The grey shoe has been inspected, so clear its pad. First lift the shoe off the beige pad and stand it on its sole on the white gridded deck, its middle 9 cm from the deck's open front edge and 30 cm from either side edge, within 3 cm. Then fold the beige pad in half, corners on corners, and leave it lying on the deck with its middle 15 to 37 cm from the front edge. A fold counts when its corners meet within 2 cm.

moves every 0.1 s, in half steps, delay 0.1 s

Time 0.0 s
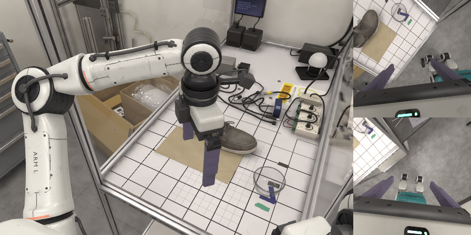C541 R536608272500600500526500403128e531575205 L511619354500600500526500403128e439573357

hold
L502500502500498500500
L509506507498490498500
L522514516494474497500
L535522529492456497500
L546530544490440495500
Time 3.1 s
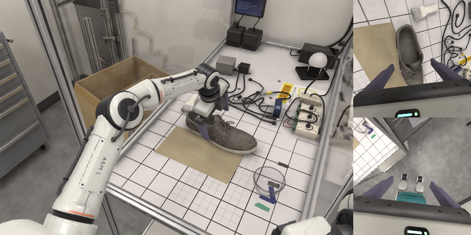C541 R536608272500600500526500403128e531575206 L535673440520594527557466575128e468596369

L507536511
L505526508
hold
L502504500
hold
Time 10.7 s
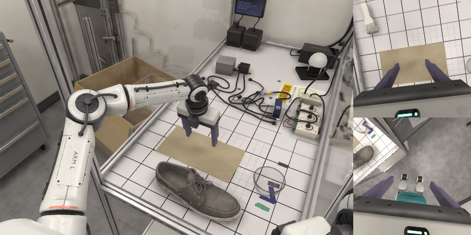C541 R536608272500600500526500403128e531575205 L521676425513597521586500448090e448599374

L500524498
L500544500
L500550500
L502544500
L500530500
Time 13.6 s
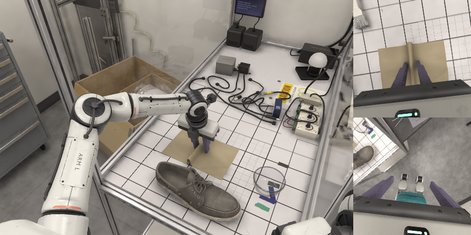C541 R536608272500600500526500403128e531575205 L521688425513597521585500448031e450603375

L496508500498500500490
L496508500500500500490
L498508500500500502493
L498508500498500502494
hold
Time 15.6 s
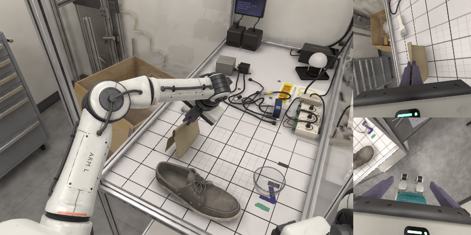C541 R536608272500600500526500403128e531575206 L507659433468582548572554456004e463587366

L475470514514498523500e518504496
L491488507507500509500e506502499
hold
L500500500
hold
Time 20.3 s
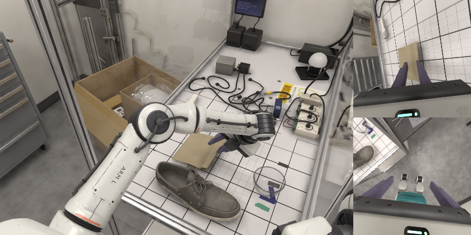C541 R536608272500600500526500403128e531575205 L532673414467581549572555457030e486598361

L492424473486500477540
L488424475484500473540
L488424477482500474540
L488438481484500477540
L491458487491500485537
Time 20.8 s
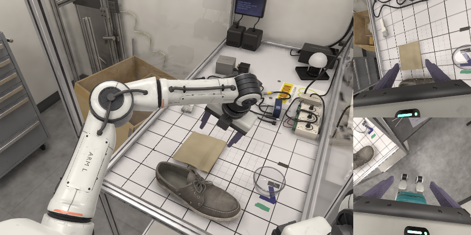C541 R536608272500600500526500403128e531575205 L530652407488592536582530451102e467587365

L495478492495500492500
hold
hold
hold
hold
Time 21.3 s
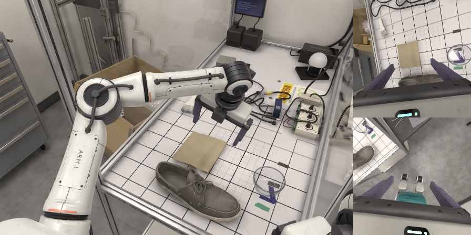C541 R536608272500600500526500403128e531575205 L529648405493594533583524450128e460586366

hold
hold
hold
hold
hold
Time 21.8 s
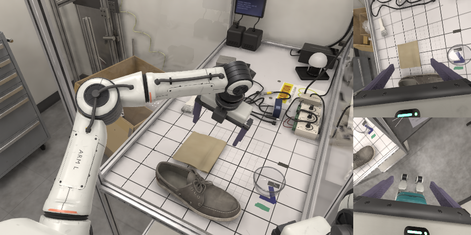C541 R536608272500600500526500403128e531575205 L529648405493594533583524450128e460586366

hold
hold
hold
hold
hold
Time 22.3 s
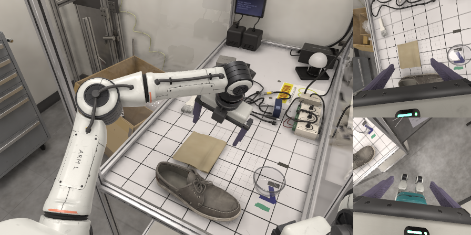C541 R536608272500600500526500403128e531575205 L529648405493594533583524450128e460586366

done
